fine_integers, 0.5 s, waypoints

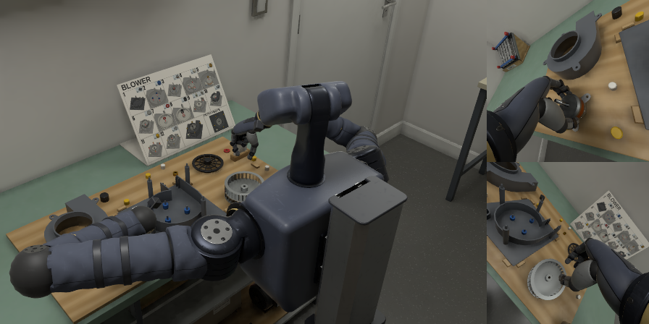R 469 -170 184, 0 0 -100, 91 41 0, 14, tips 15 27 124, 16 67 126, 6 44 74, -10 41 66, -21 39 60. L 416 302 48, 0 0 -100, -84 -54 0, 48, tips 16 -16 124, 25 -79 125, 6 -79 125, -10 -40 60, -21 -40 55. Base. Camera -538 649 1050, 64 -52 -57, -62 -79 2
46944,-17000,18431,17022,26387,-16,1388,1473,2657,12429,1552,6733,12575,629,4357,7407,-987,4060,6634,-2144,3869,5977,41642,30241,4816,27502,-15132,38,4822,1551,-1566,12427,2460,-7871,12515,641,-7906,12501,-957,-3998,6000,-2088,-3954,5450,0,0,0

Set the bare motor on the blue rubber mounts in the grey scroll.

46947,-17034,18424,17022,26387,-14,1356,1460,2668,12428,1543,6704,12569,624,4367,7427,-991,4071,6585,-2123,3866,5981,41764,29994,7102,27513,-15286,24,3347,1728,-4440,11720,2286,-6309,12247,619,-6341,12116,-1050,-4168,5682,-2103,-4062,5214,1,-1,-1
